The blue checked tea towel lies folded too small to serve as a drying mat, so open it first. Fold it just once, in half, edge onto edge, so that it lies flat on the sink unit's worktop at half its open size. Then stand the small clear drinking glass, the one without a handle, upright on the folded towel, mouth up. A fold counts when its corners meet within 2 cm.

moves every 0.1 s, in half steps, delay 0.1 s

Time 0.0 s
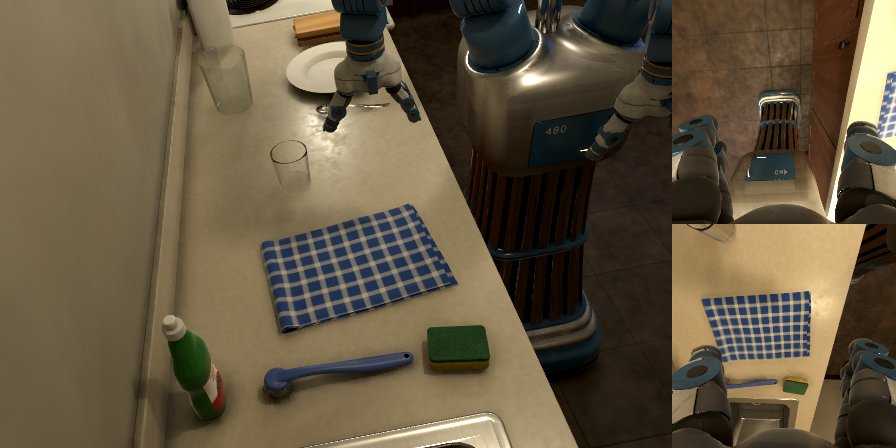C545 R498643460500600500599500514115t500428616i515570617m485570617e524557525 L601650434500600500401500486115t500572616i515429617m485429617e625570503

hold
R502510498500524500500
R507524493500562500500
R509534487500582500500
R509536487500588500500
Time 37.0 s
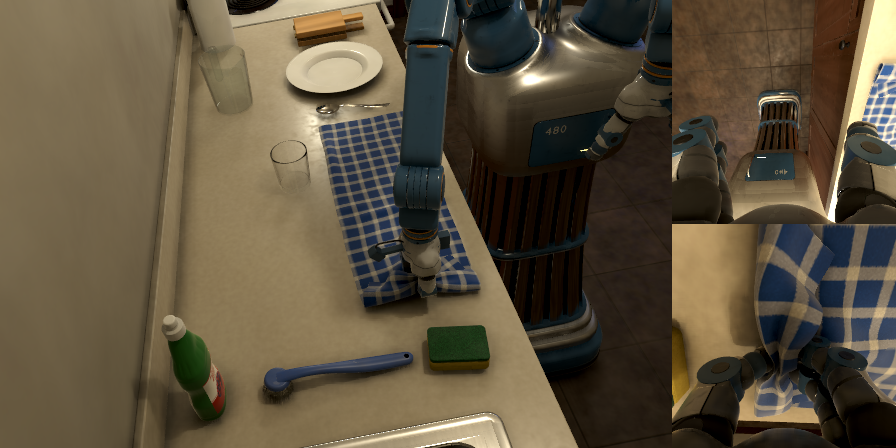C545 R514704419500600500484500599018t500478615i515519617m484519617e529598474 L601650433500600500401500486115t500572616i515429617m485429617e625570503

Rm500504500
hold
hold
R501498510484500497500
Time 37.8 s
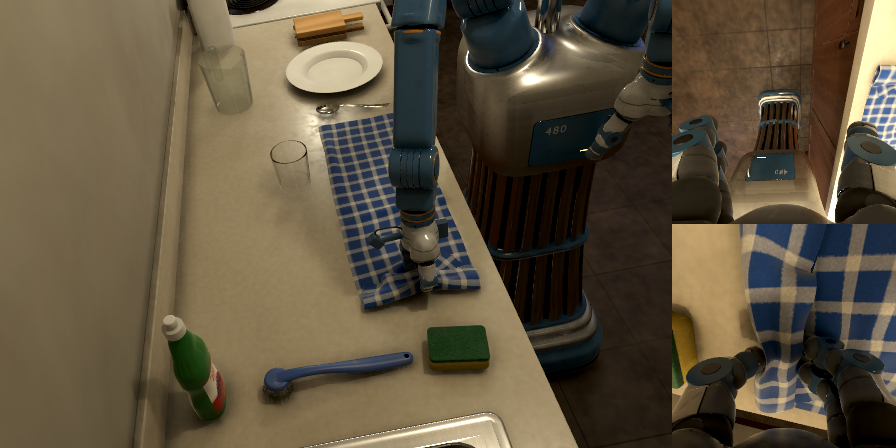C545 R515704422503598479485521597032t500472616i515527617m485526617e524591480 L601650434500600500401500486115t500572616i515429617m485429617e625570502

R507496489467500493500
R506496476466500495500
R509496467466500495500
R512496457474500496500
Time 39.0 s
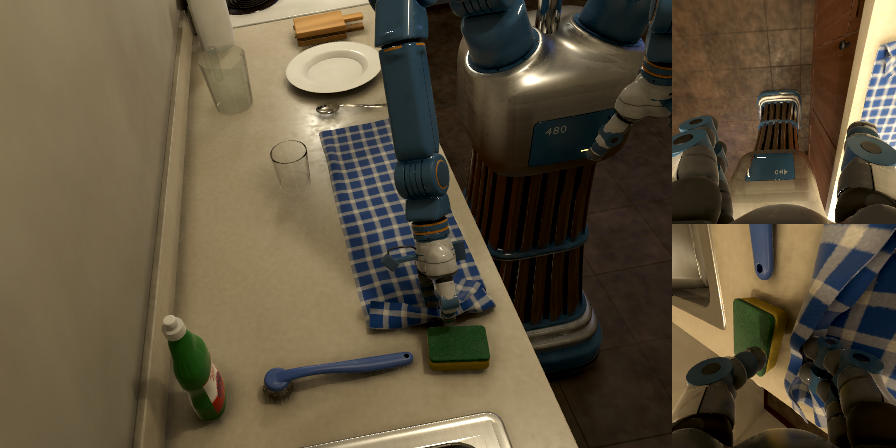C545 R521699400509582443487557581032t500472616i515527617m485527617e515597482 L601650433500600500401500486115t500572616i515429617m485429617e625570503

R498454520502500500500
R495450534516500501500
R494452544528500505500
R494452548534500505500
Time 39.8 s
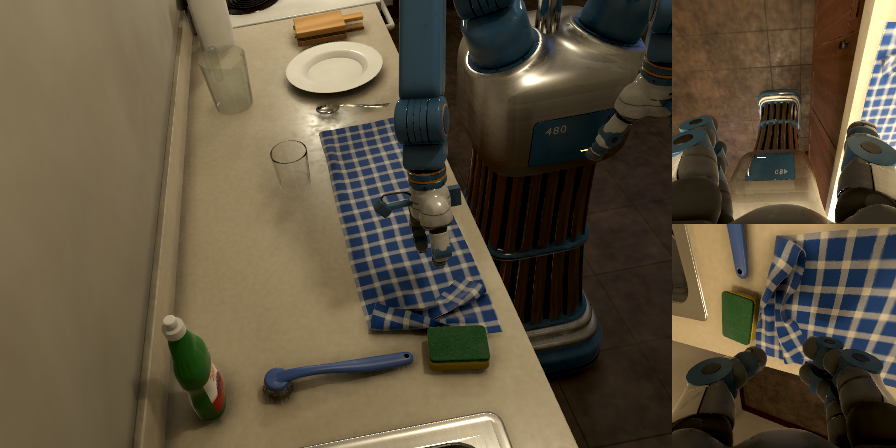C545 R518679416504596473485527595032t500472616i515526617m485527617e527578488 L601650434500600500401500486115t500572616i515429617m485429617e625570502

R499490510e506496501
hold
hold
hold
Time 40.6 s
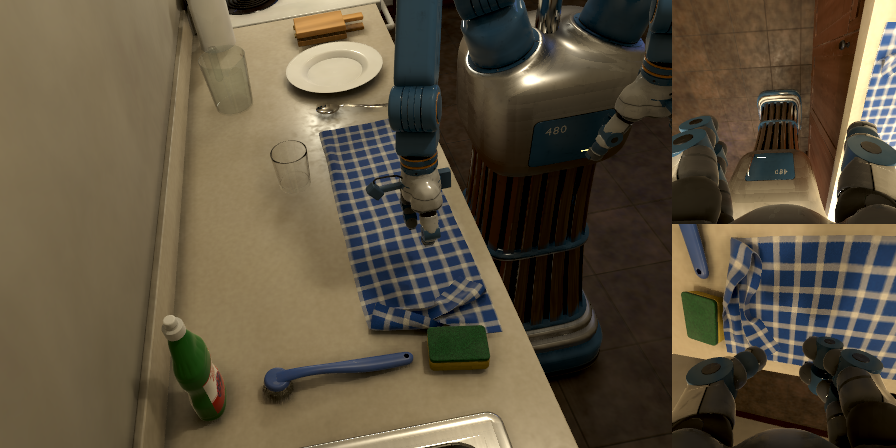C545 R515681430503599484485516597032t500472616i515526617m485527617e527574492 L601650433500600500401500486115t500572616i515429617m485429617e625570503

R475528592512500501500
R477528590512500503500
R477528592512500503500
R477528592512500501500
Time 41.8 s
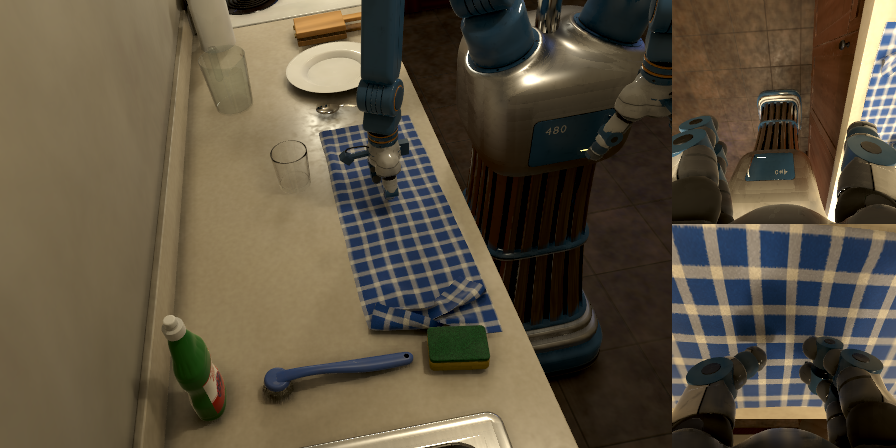C545 R502703483499600504485496599032t500472616i515526617m485527617e516574500 L601650434500600500401500486115t500572616i515429617m485429617e625570502

R499520514
R499506514
R498504524
R495504536
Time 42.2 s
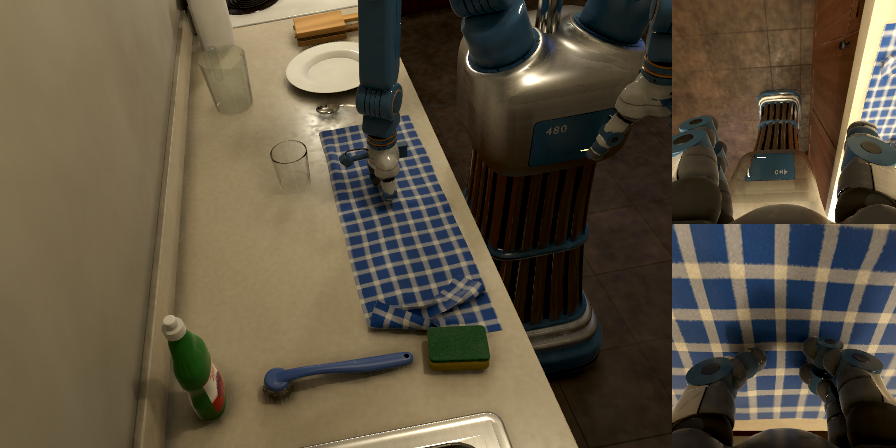C545 R502706486499600503484497599032t500472616i515526617m485527617e514577499 L602650434500600500401500486115t500572616i515429617m485429617e625570503

R492504541
R494504540
R495504530
R496500518
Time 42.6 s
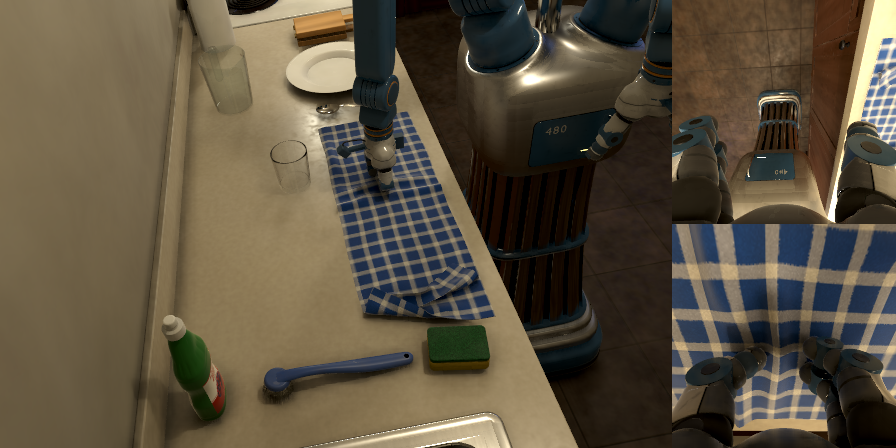C545 R501706494499600502484497599032t500472616i515526617m485527617e512576502 L602650434500600500401500486115t500572616i515429617m485429617e625570502

R499486506
R500470496t500500499
R504458480
R507456467
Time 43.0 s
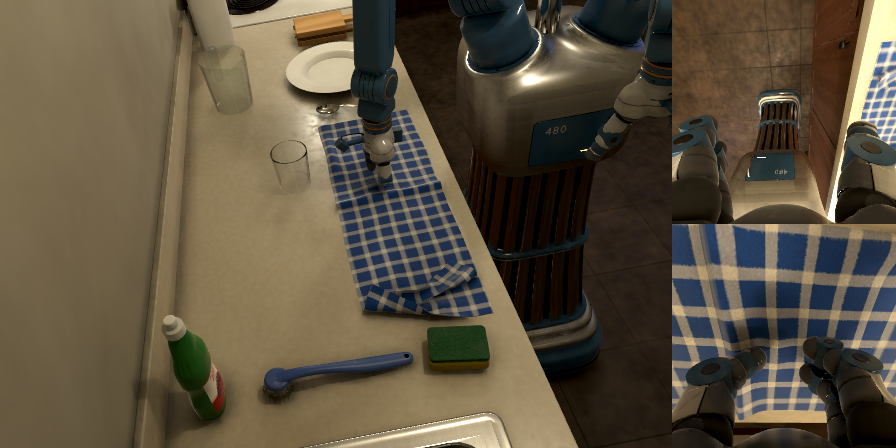C545 R500702494499600503485497599032t500472616i515526617m485527617e513573505 L601650433500600500401500486115t500572616i515429617m485429617e625570503

R511460447
R514466431t500500501
R522474420496500500500e517494492
R526480414488500497500e509500491
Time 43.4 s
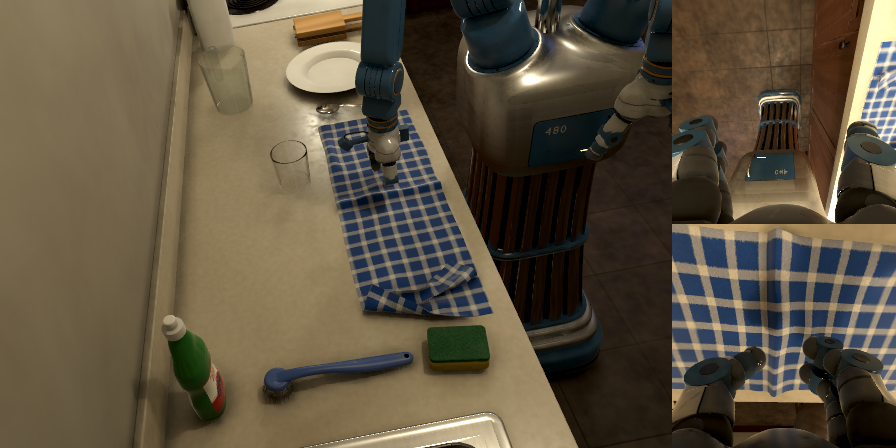C545 R503694481499600503484497599032t500472616i515526617m485527617e520568505 L601650433500600500401500486115t500572616i515429617m485429617e625570503

R530488412484500497500e510504483
R534494411484500499500e510510477
R537496409484500499500
R537496409484500497500
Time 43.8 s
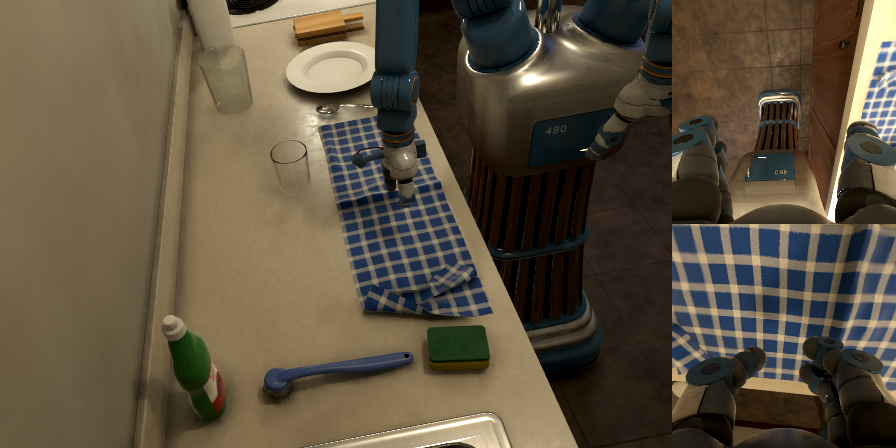C545 R510691461501600492485508598032t500472616i515526617m485527617e522569502 L601650434500600500401500486115t500572616i515429617m485429617e625570502

R535496409484500497500
R534496411482500496500
R536496411482500498500
R534496417484500499500
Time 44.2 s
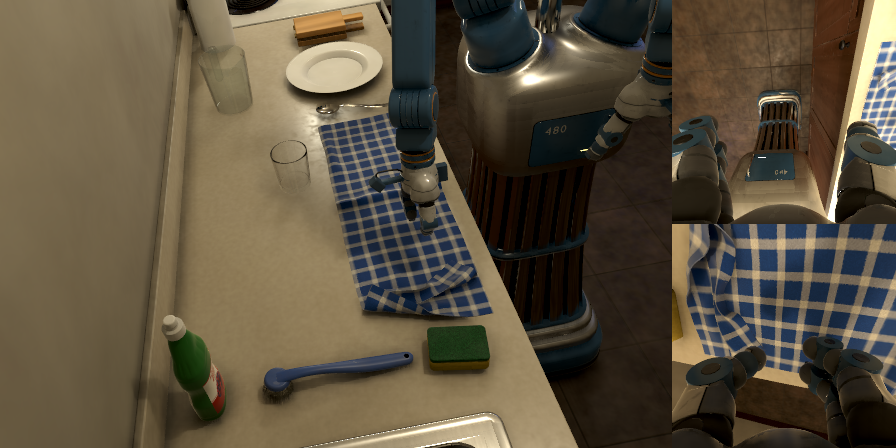C545 R518690441503598480485520597032t500472616i515526617m485527617e525573495 L601650433500600500401500486115t500572616i515429617m485429617e625570503

R521496450
R507498485
R500500502498500500500
hold
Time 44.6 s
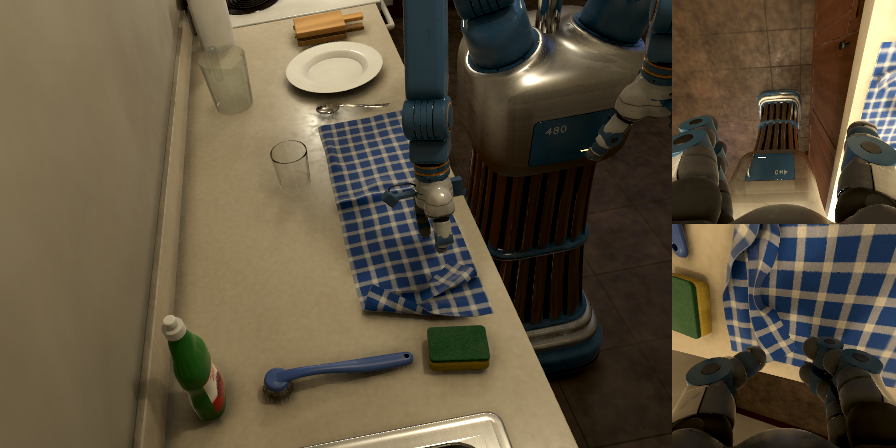C545 R522690431504597475485525596032t500472616i515526617m485527617e527575490 L601650433500600500401500486115t500572616i515429617m485429617e625570503

hold
R502516500488500497500
R504534500474500496500
R502538500468500495500
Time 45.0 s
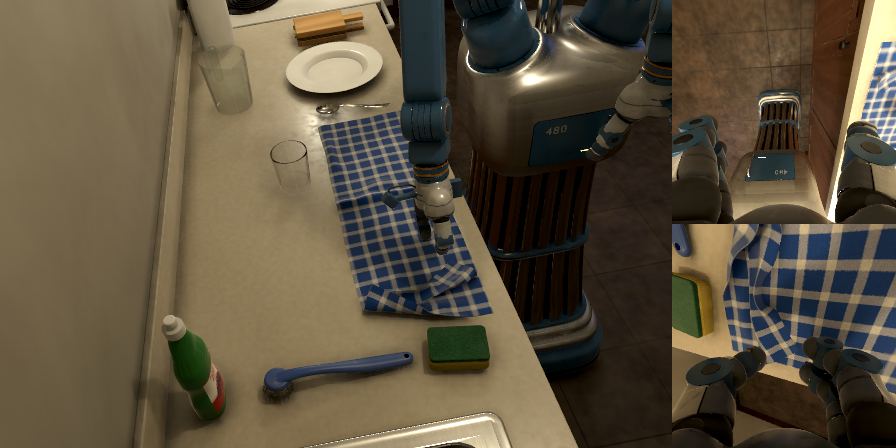C545 R523693431505595468485532594032t500472616i515526617m485527617e525576491 L602650433500600500401500486115t500572616i515429617m485429617e625570502

R502536498468500495500
R504534496470500495500
R507530491472500495500
R508516475482500496500
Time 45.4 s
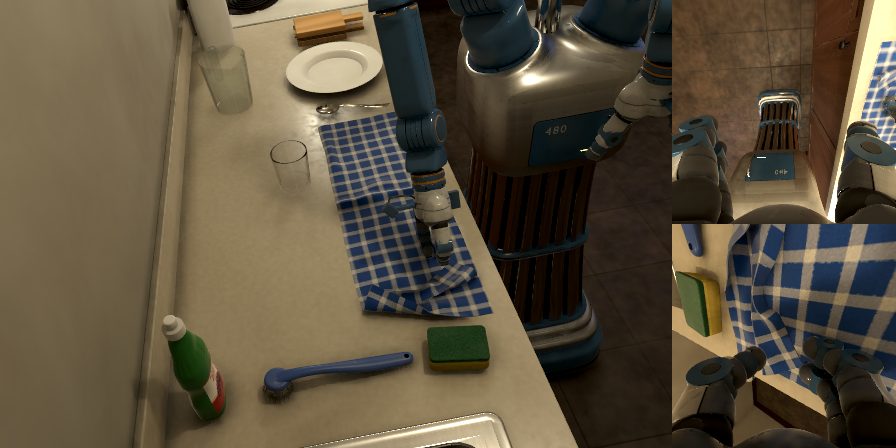C545 R523701431508585448487553584032t500472616i515526617m485527617e512584493 L601650433500600500401500486115t500572616i515429617m485429617e625570502

R512504461
R514500453
R515500451
R513500451
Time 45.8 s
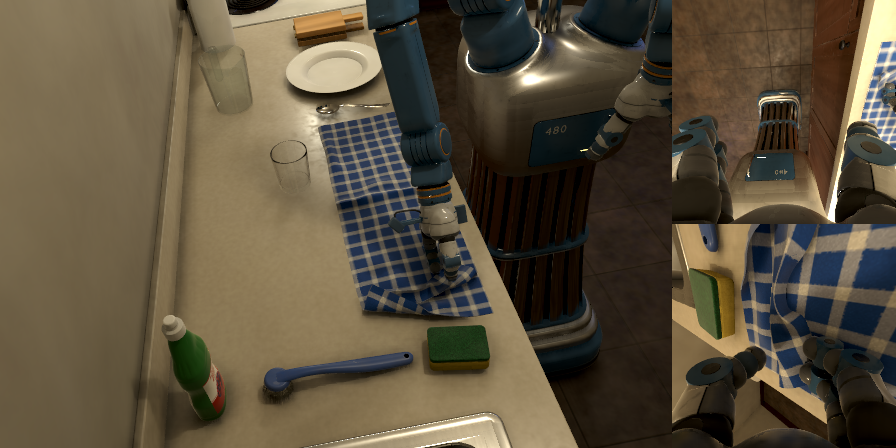C545 R526702422509582444487557581032t500472616i515526617m485527617e510590490 L602650433500600500401500486115t500572616i515429617m485429617e625570503

R511498451
R512498453
R515498451
R515500451
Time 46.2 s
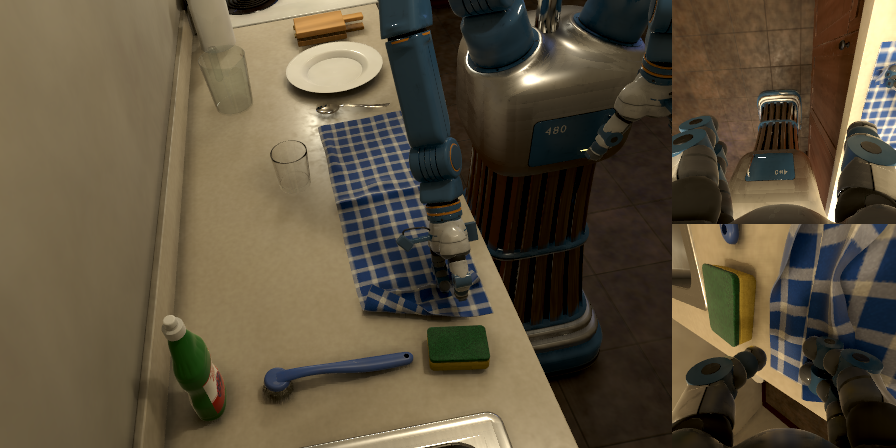C545 R528702411509582444488557581032t500472616i515526617m485527617e515593484 L601650434500600500401500486115t500572616i515429617m485429617e625570503

R513498451
R512498453
R512494459
R502472482
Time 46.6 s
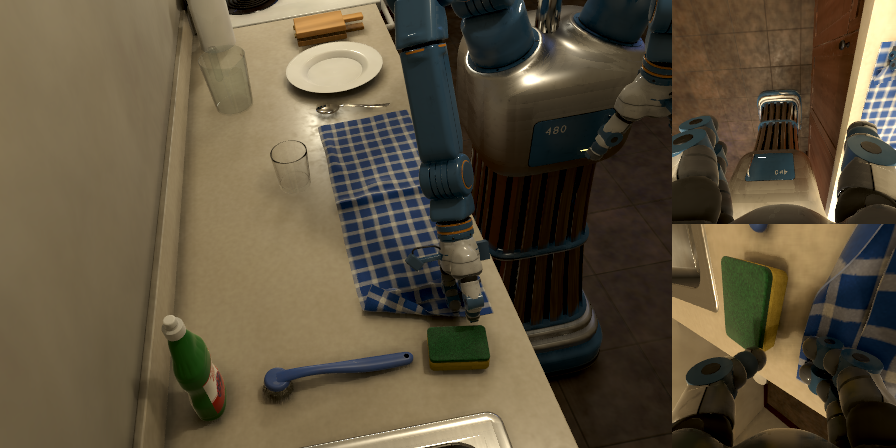C545 R531702400509582444488557581032t500472616i515526617m485527617e521596478 L601650433500600500401500486115t500572616i515429617m485429617e625570503

R489452511
R473444530506500503500
R460446536516500503500
R448452541522500502500
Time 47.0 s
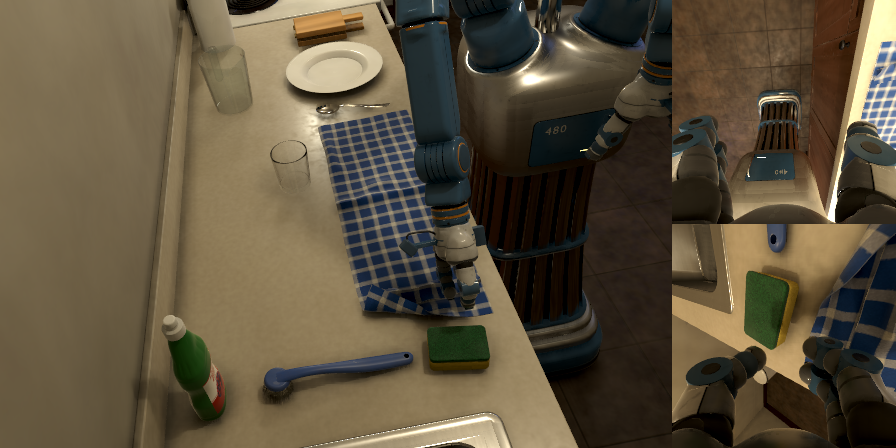C545 R528692402508584447487554583032t500472616i515526617m485527617e523590481 L601650434500600500401500486115t500572616i515429617m485429617e625570502

R437458546526500504500
R427462551530500505500e498472526
R425462553530500505500
R423462553530500505500
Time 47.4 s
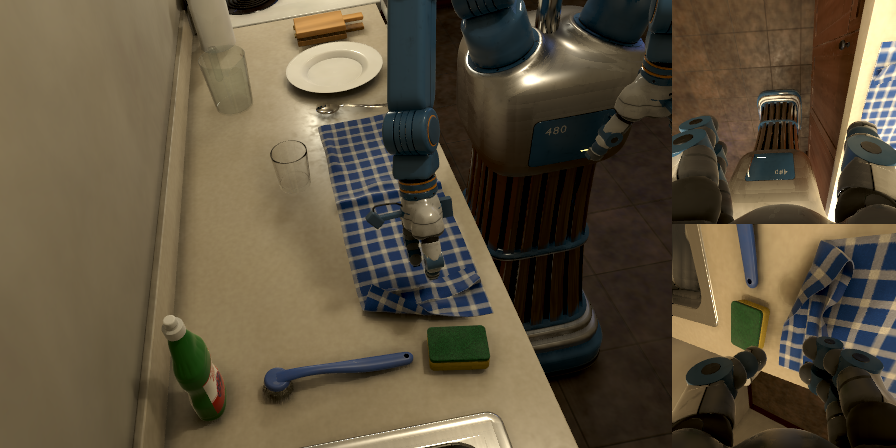C545 R513683413506593464486536592032t500472616i515526617m485527617e523581488 L601650433500600500401500486115t500572616i515429617m485429617e625570502

R431464548528500505500
R457478530518500504500
R485492511
hold
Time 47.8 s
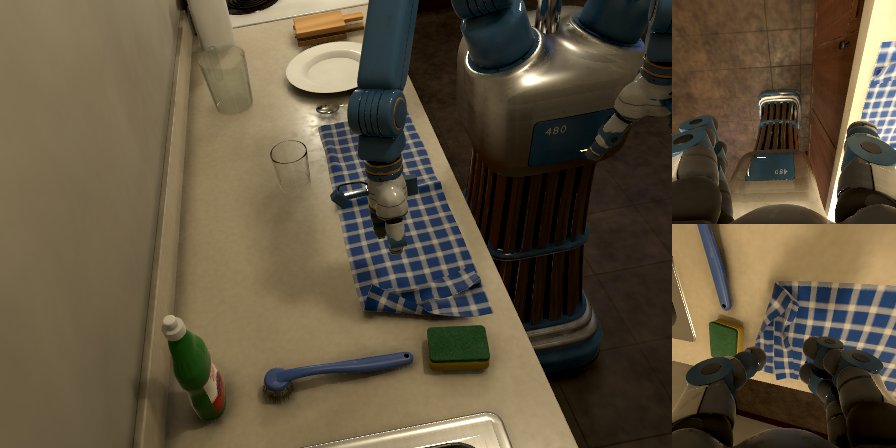C545 R502677421503598479485521597032t500472616i515526617m485527617e522578491 L601650433500600500401500486115t500572616i515429617m485429617e625570503

hold
R490528501488500497500
R478558500476500496500
R470568499472500495500
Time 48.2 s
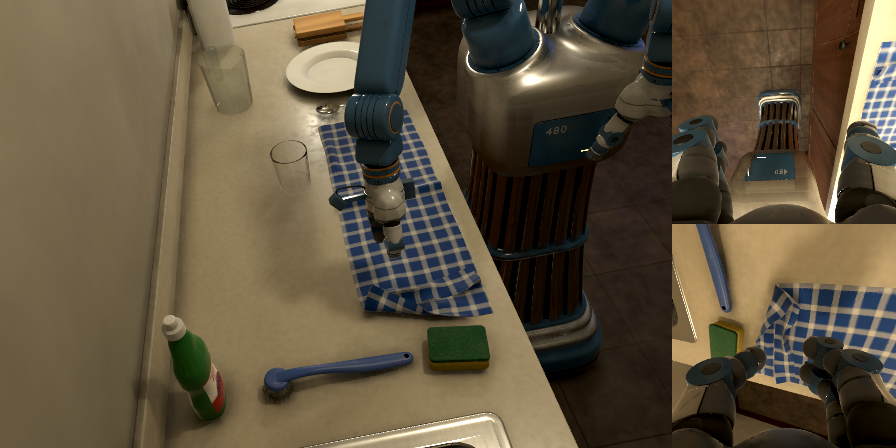C545 R500681421504596474485527595032t500472616i515526617m485527617e520579491 L602650433500600500401500486115t500572616i515429617m485429617e625570503

R472564499472500495500
R476560500472500495500
R480556498472500495500
R486550497474500496500
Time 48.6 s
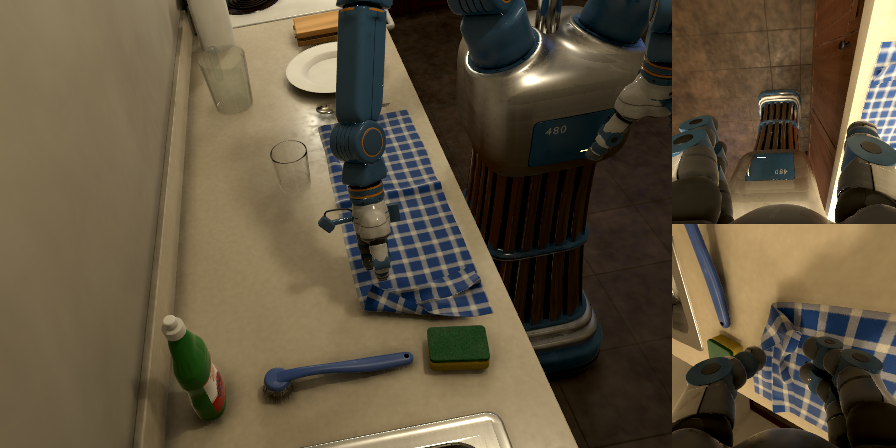C545 R495695420507589455486546588032t500472616i515526617m485527617e507588495 L601650433500600500401500486115t500572616i515429617m485429617e625570503

R491538491478500498500
R496520478486500499500
R501504464
R506500458498500500500
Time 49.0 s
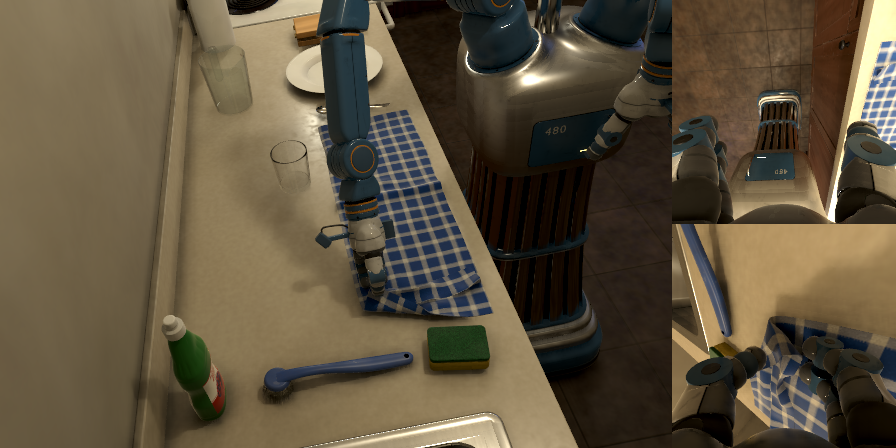C545 R493702417509582444487557581032t500472616i515526617m485527617e496600500 L601650434500600500401500486115t500572616i515429617m485429617e625570503

R506500458
R502498458
R504498458
R504500458
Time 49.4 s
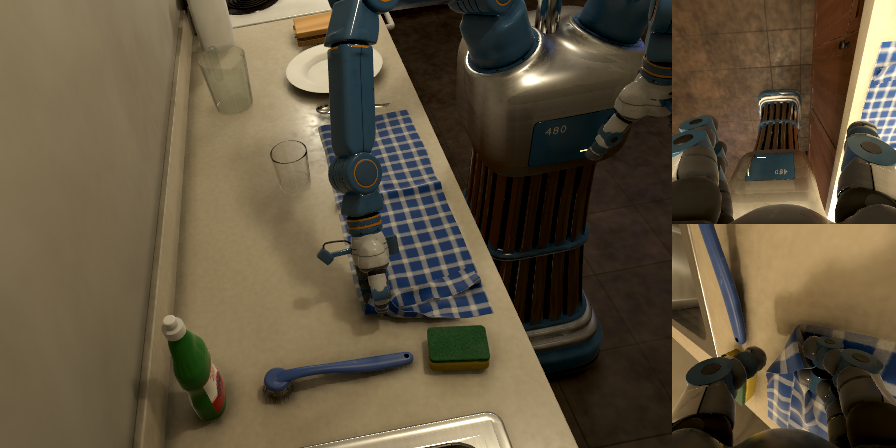C545 R494702407509582444487557581032t500472616i515526617m485527617e499603493 L601650434500600500401500486115t500572616i515429617m485429617e625570503

R506500458
R504498458
R504498462e514522477
R502498476
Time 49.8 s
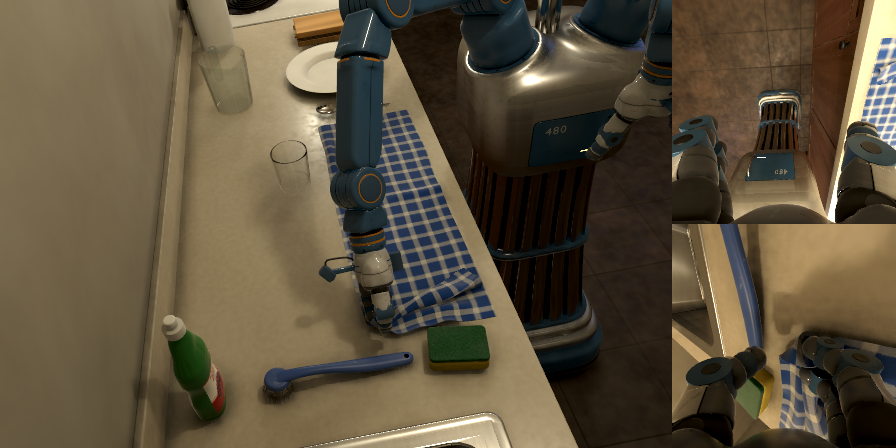C545 R495702398509582444487557581032t500472616i515526617m485527617e504607486 L601650433500600500401500486115t500572616i515429617m485429617e625570503

hold
hold
hold
hold
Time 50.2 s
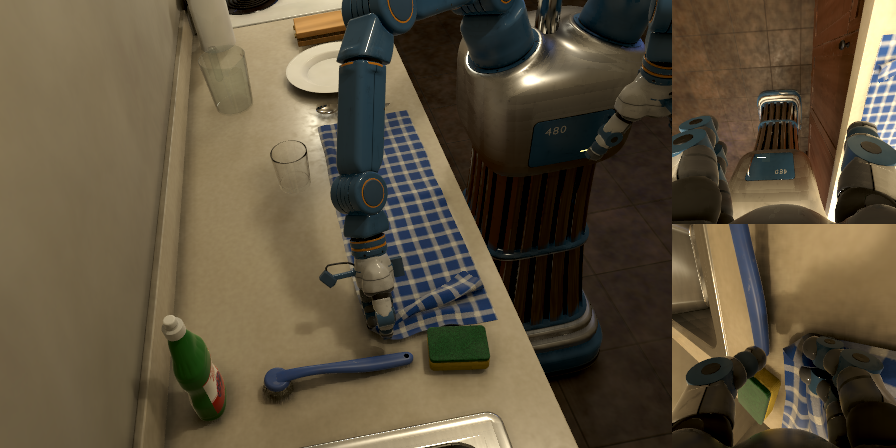C545 R495702396509582443487557581032t500472616i515527617m485527617e505609485 L601650434500600500401500486115t500572616i515429617m485429617e625570503

R498484500
R494468499
R486464501
R480468500
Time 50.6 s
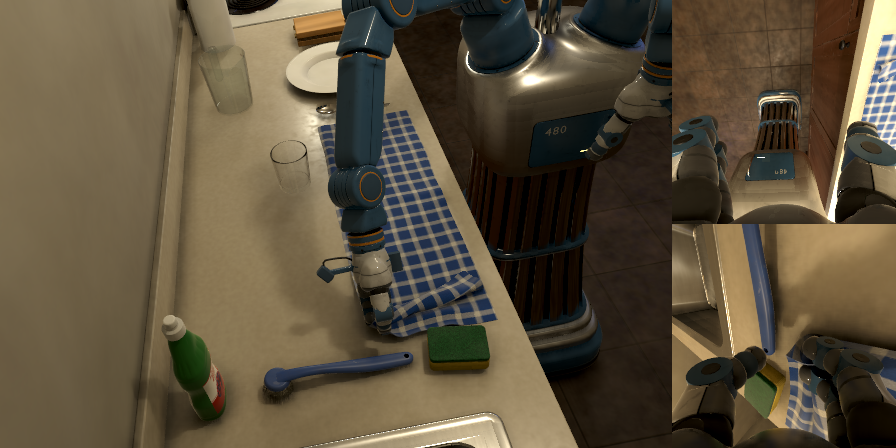C545 R494698395509582443487557581032t500472616i515527617m485527617e505607485 L601650433500600500401500486115t500572616i515429617m485429617e625570503

R472472499
R470478497
R480488498
R494496501
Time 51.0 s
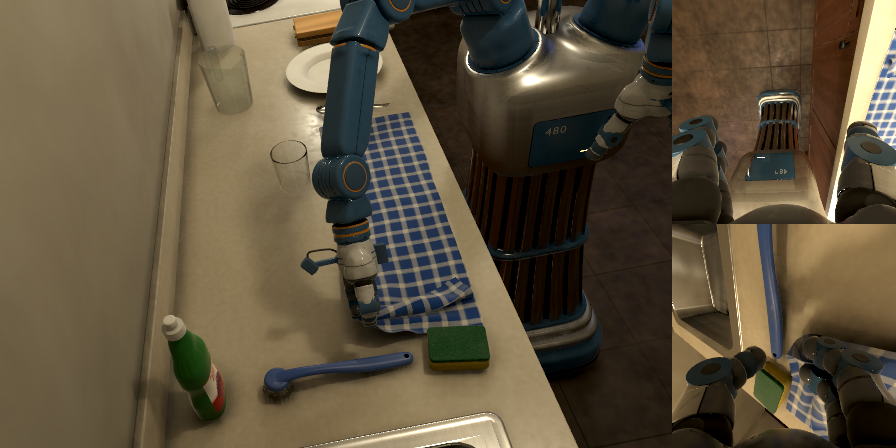C545 R488692395509582443487557581032t500472616i515527617m485527617e505605487 L601650433500600500401500486115t500572616i515429617m485429617e625570503

hold
hold
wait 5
R480510504500502500500
R459522508
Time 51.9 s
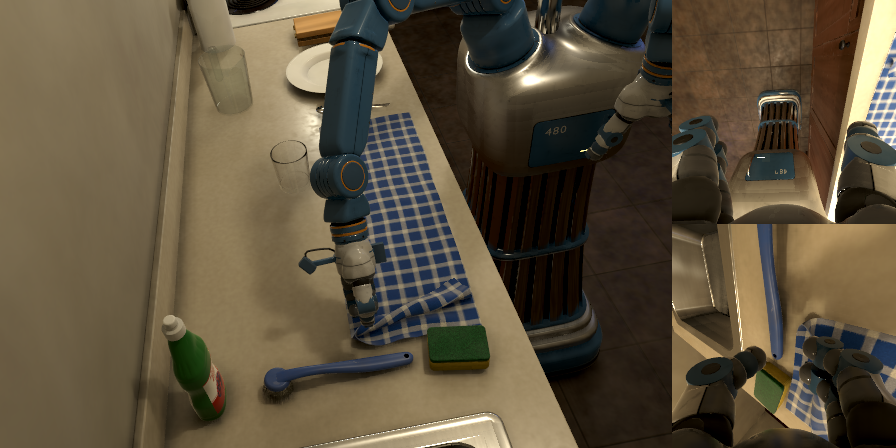C545 R488692395509582443487557581032t500472616i515527617m485527617e505605487 L601650433500600500401500486115t500572616i515429617m485429617e625570503

R457528510500502500500
R465528509
R475528506500502500500
R486526503
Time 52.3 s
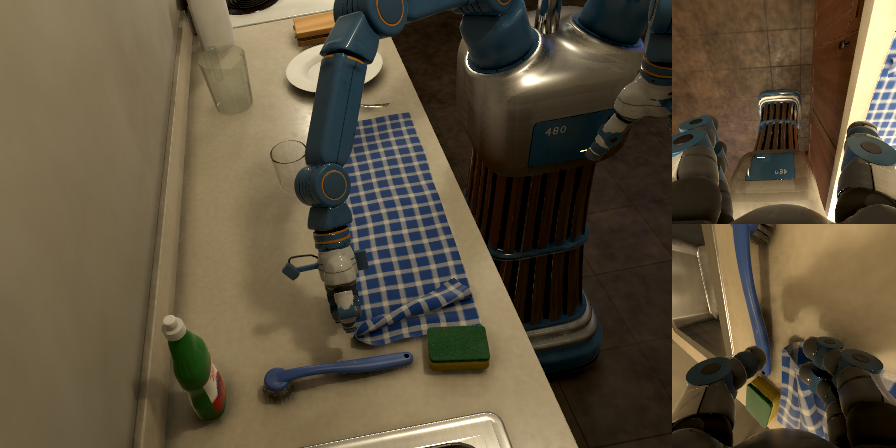C545 R480698397508582443488557581032t500472616i515527617m485527617e501611488 L601650433500600500401500486115t500572616i515429617m485429617e625570503

R503516494
R518506484
R526498480
R529498487
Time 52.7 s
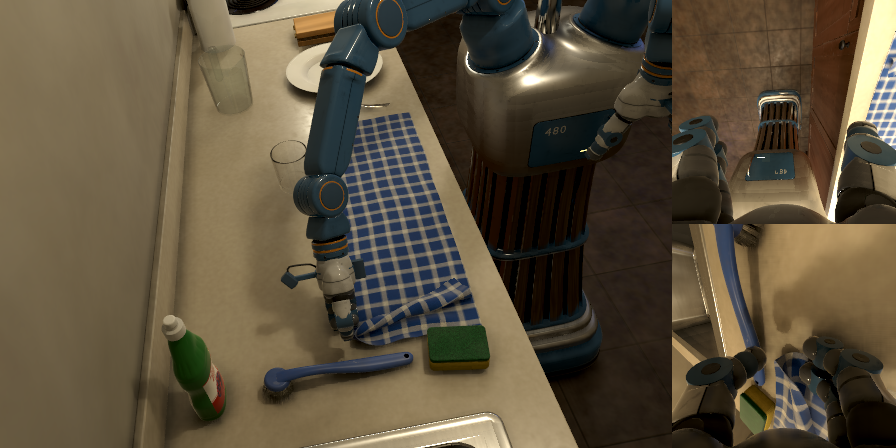C545 R480702395508582443489557581032t500472616i515527617m485527617e502615486 L601650433500600500401500486115t500572616i515429617m485429617e625570503

R533500491
R535500495
R538498498
R538498502
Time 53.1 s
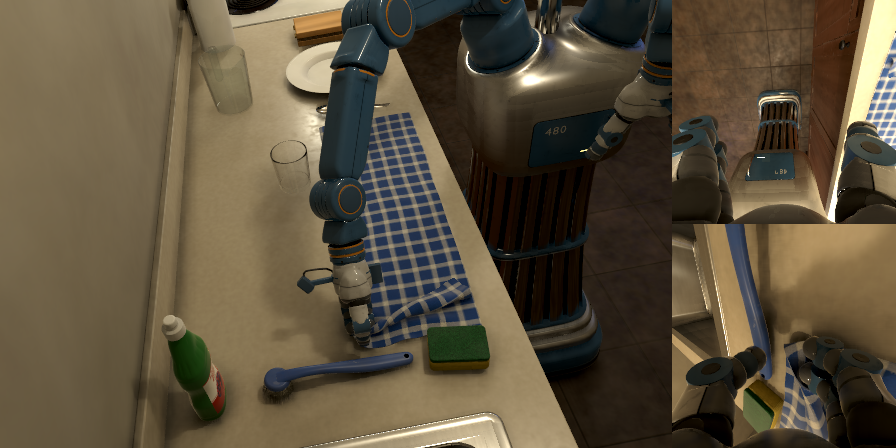C545 R487702393508582443489557581032t500472616i515527617m485527617e505613484 L601650433500600500401500486115t500572616i515429617m485429617e625570503

R540498506
R539498508
R542500506
R542500506
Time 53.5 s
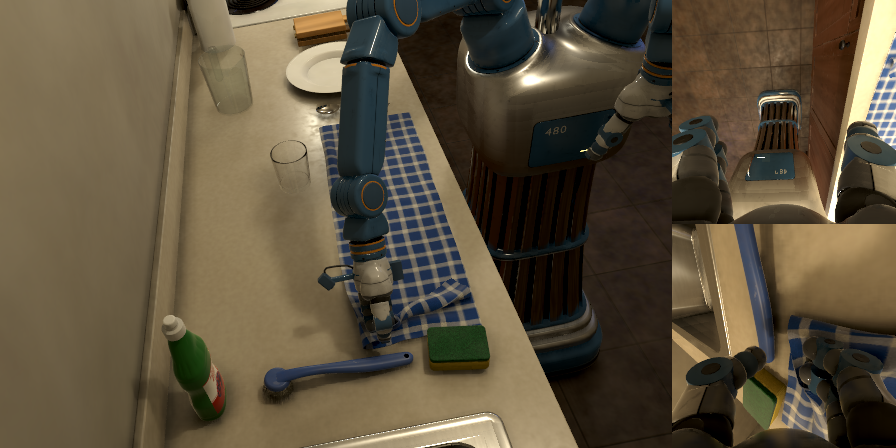C545 R495702394508582443489557581032t500472616i515527617m485527617e507609483 L601650433500600500401500486115t500572616i515429617m485429617e625570503

R539498508
R537498508
R524500504
hold
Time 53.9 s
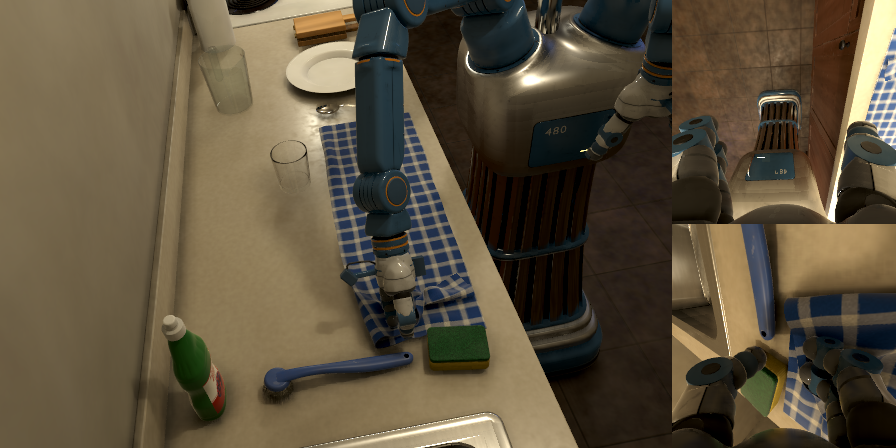C545 R504702395508582443489557581032t500472616i515527617m485527617e510605482 L601650433500600500401500486115t500572616i515429617m485429617e625570503

hold
hold
R488500501
R478498498
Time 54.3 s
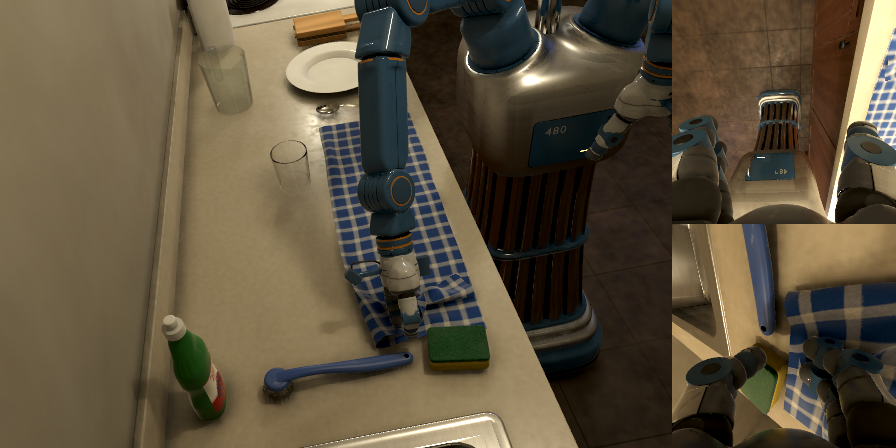C545 R505702395508582443489557581032t500472616i515527617m485527617e511605482 L601650433500600500401500486115t500572616i515429617m485429617e625570503

R474496498
R474492498
R484478500
R495466508
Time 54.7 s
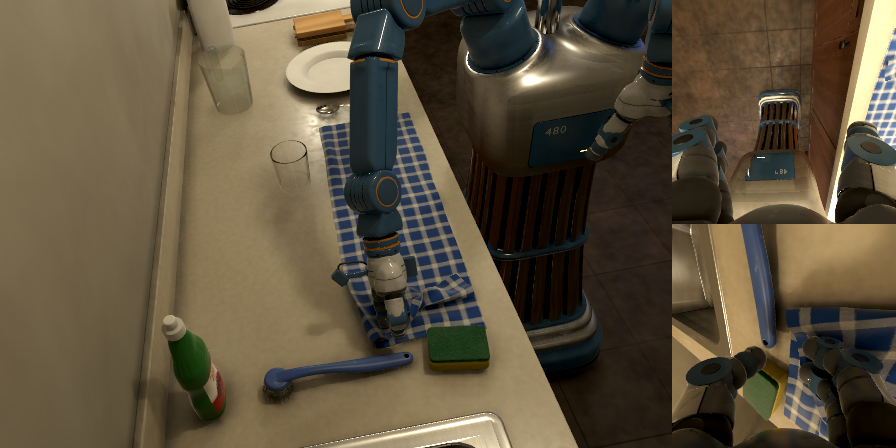C545 R500700394508582443489557581032t500472616i515527617m485527617e509606483 L601650433500600500401500486115t500572616i515429617m485429617e625570503

R500462518504500500500
R499468528510500501500e507462513
R500474540518500502500e517458508
R499480554526500504500
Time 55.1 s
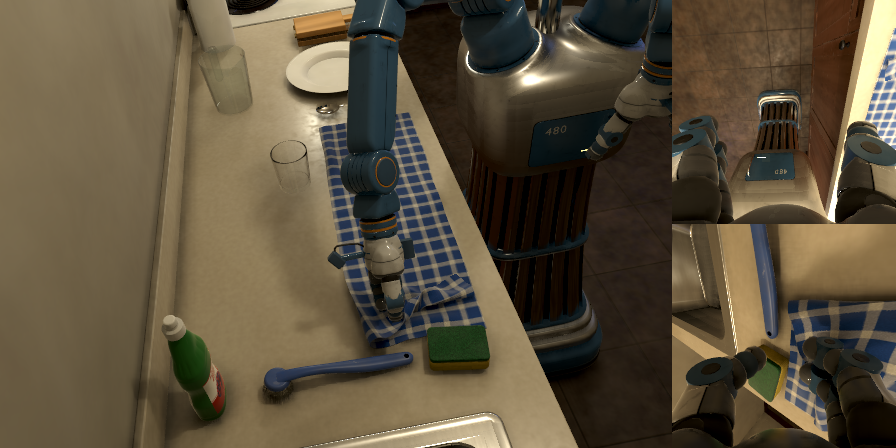C545 R499693399507585448489553584032t500472616i515527617m485527617e510599485 L601650433500600500401500486115t500572616i515429617m485429617e625570503

R500482564528500505500
R498486564528500505500
R498492540518500502500
R499498514
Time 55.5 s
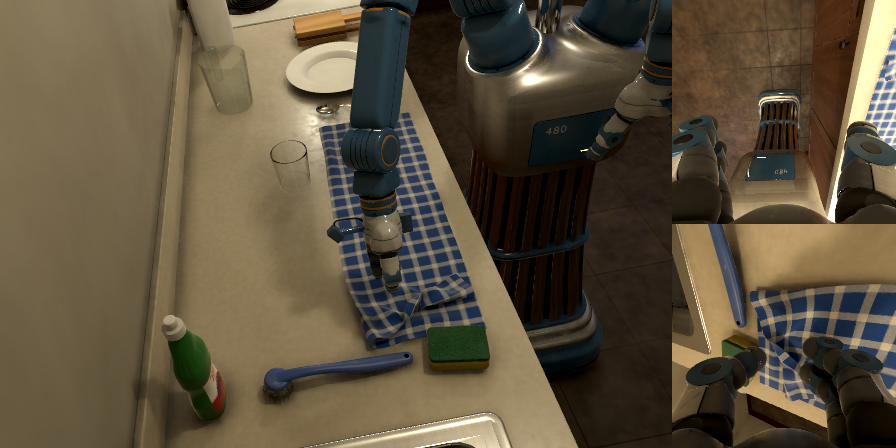C545 R499690412505594465487535593032t500472616i515527617m485527617e516589486 L602650434500600500401500486115t500572616i515429617m485429617e625570502

R500500502
hold
hold
hold
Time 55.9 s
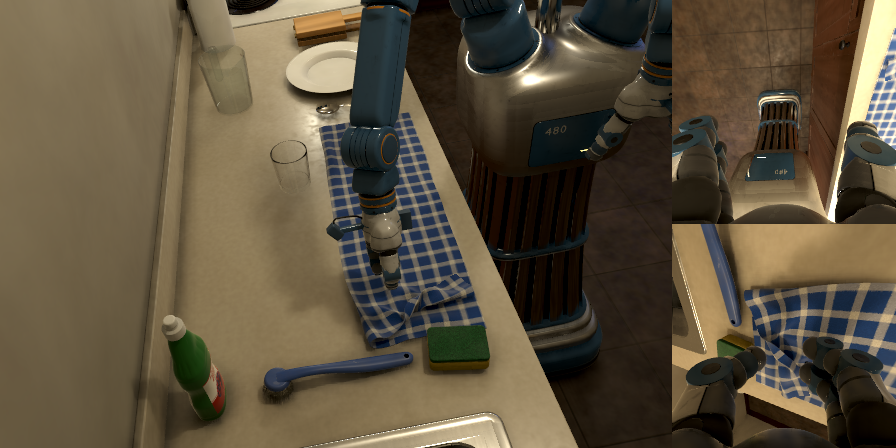C545 R499690412505594466487534593032t500472616i515527617m485527617e517588486 L601650433500600500401500486115t500572616i515429617m485429617e625570503

R524508518510498503500
R551516537520496504500
R560518542524496504500
R558520542524494504500
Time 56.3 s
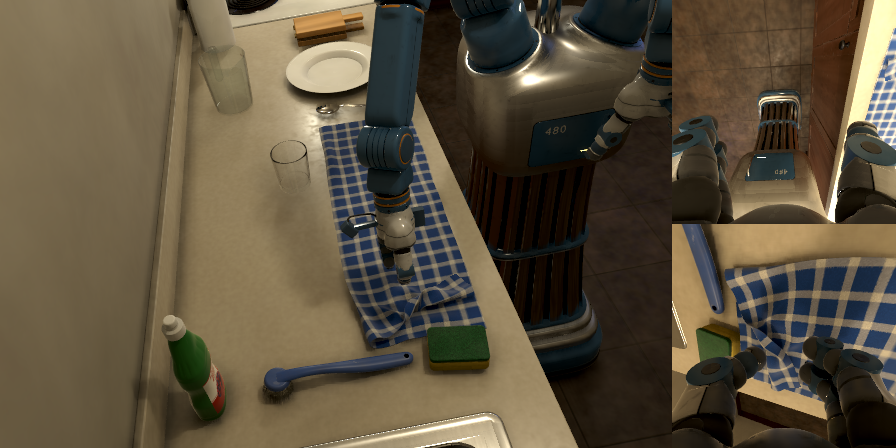C545 R506692418504597475485525596032t500472616i515527617m485527617e521586484 L601650433500600500401500486115t500572616i515429617m485429617e625570503

R556520541524494504500
R552520541524496504500
R547524535522496504500
R540528528518496504500e526514480
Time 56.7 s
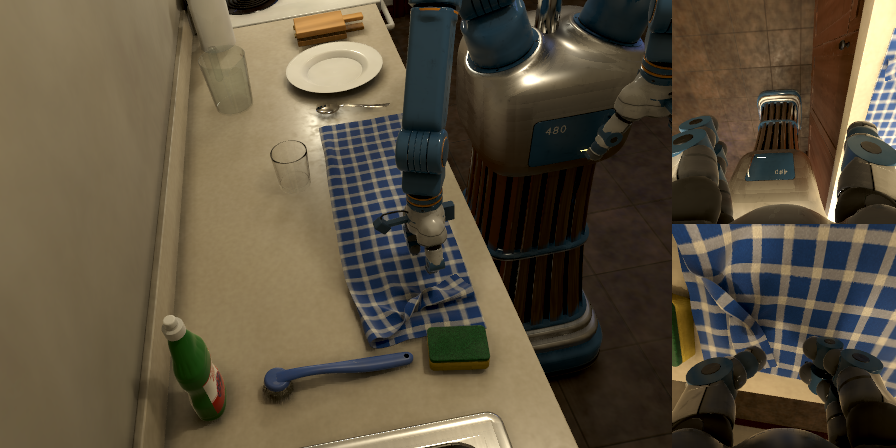C545 R519697426501600493481507598032t500472616i515527617m485527617e532585480 L601650433500600500401500486115t500572616i515429617m485429617e625570503

R526532519512498503500
R513532511504500500500
R506530505
R502526502
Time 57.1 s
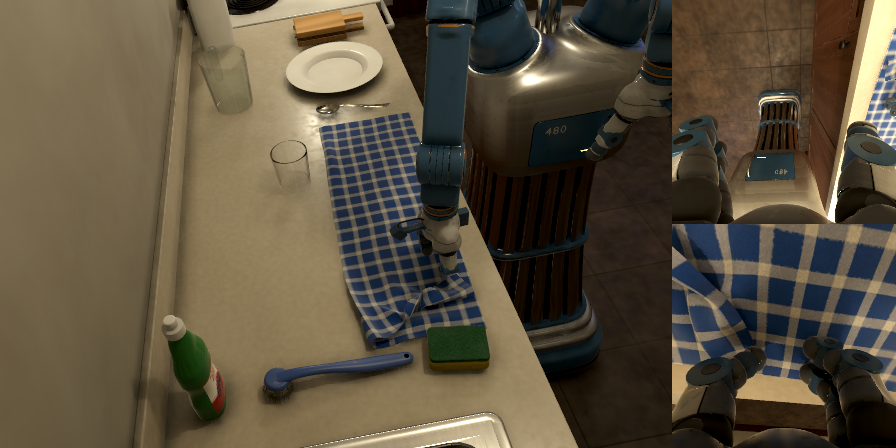C545 R524704430500600500479500598032t500472616i515527617m485527617e536588476 L601650433500600500401500486115t500572616i515429617m485429617e625570503

R500516500
hold
hold
hold
Rt500499500
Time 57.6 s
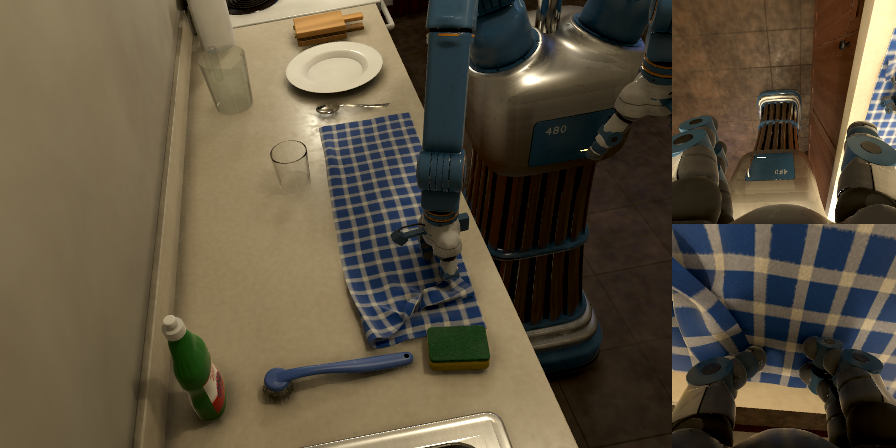C545 R524706430500600499479501598032t500472616i515527617m485527617e536590475 L601650434500600500401500486115t500572616i515429617m485429617e625570503

R500502500t500494500i501506500m500506500
R500502496t500486500i501513500m500513500
R501502494t500479499i501521499m500520499
R503502494t500473498i500527498m500526498
R503502492t500468495i500531496m500531496
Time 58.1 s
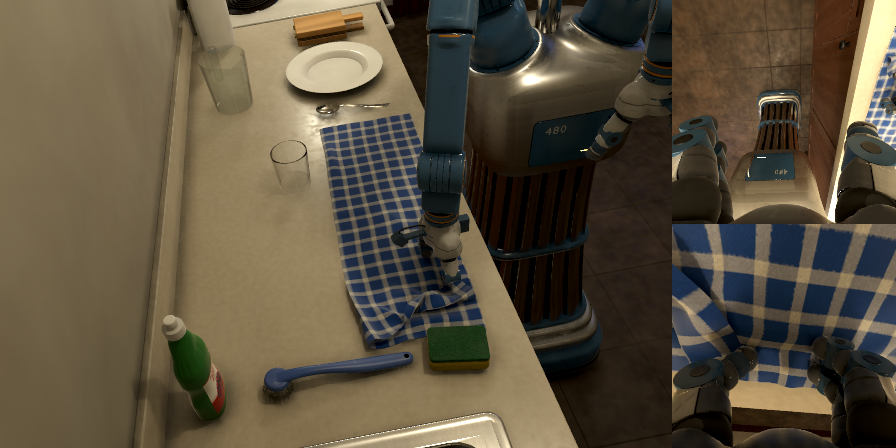C545 R524707429500600500479500598055t500461616i516538617m485538617e536591475 L601650434500600500401500486115t500572616i515429617m485429617e625570503

R501502494t500467493i500533494m500532494
R501502494t500482499i500531492m500533491
R503500494t500491502i500514499m500524494
R502498496t500499504i500500504m500503503
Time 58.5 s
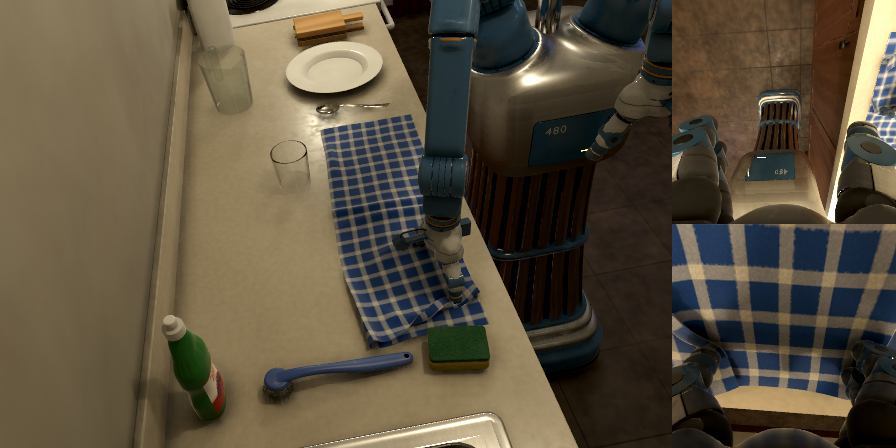C545 R524707427500600500479500598115t500428612i515574612m485574612e536592474 L601650433500600500401500486115t500572616i515429617m485429617e625570503

R501498494t500503504
R501500494t500501501m500490506
R501500494
R503500494m500496502
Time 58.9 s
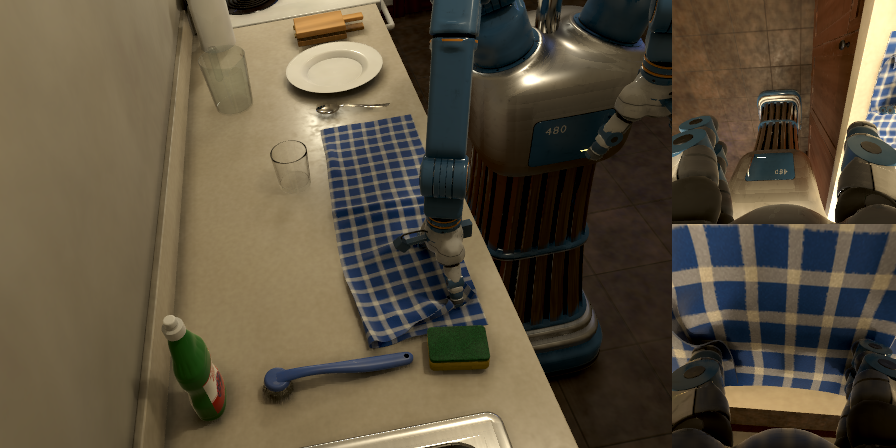C545 R525707426500600500479500598115t500429616i516572617m485573616e537593474 L601650434500600500401500486115t500572616i515429617m485429617e625570503

R503500494
R501500494
R501500494
R503500494
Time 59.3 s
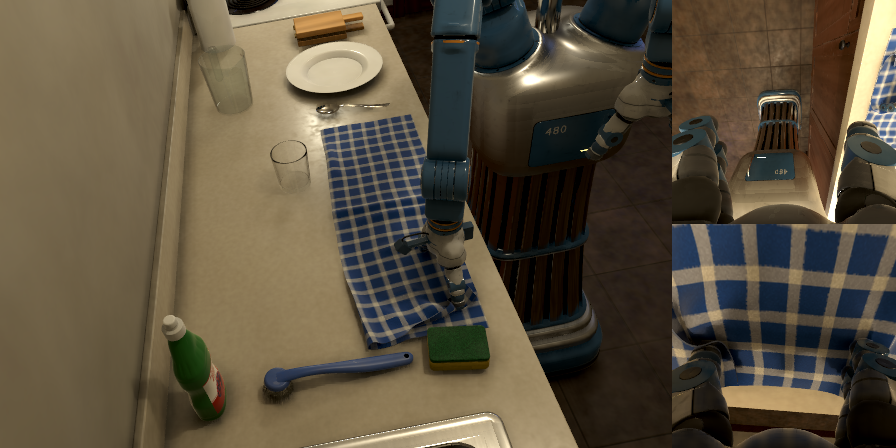C545 R525707424500600500479500598115t500428615i516571617m485571617e537593473 L601650433500600500401500486115t500572616i515429617m485429617e625570503

R503500494
R501500494
R501500494
R503500494t500501500
